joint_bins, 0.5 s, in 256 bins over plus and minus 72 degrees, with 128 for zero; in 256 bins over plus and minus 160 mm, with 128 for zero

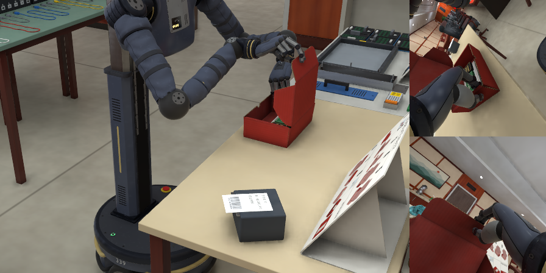R joints 43 17 -68 117 135 80 -111, 563 5 1066, 87 1 -49, 49 0 87, 0, tips 16 41 123, 24 56 125, 7 54 125, -10 41 57, -21 40 52. L joints 16 36 -22 114 68 -76 -59, 455 144 857, 26 -7 -96, -2 100 -8, 3, tips 14 -35 124, 23 -53 126, 7 -54 125, -10 -40 58, -21 -40 52. Torso joints 700. Base. Camera 1098 -1535 1624, -44 77 -46, 87 50 1

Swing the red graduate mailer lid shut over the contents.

120 132 110 109 75 126 165 0 128 127 129 128 128 128 128 126 126 127 129 127 128 129 127 128 128 128 128 128 128 128 0 129 128 127 128 128 128 128 128 128 127 127 127 128 127 127 129 128 128 128
